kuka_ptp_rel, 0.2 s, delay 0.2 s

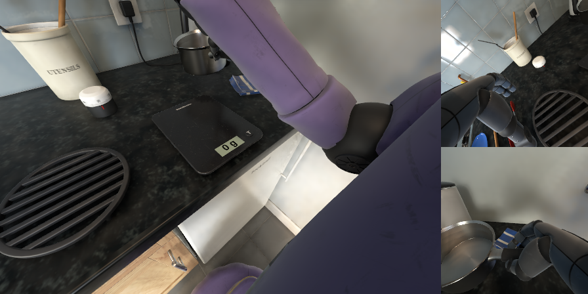R joints 28 8 -20 108 -39 -116 112, 508 -311 126, 58 -16 -80, -26 -97 0, 15, tips 14 25 105, 26 56 106, 7 56 106. L joints 100 34 -101 122 -126 82 -87, 456 105 183, 0 0 -100, -100 0 0, 83, tips 17 11 104, 26 -92 107, 7 -92 107. Torso joints 431. Head -40 48. Camera 206 -50 248, 51 -43 -74, -64 -77 0

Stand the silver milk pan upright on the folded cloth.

R: PTP_REL {A1 -6.70, A2 0.39, A3 7.22, A4 6.74, A5 1.03, A6 4.32, A7 -6.03}
R: GRIP(0.0)
L: PTP_REL {A1 0.00, A2 -0.02, A3 0.00, A4 -0.06, A5 0.02, A6 -0.02, A7 -0.03}
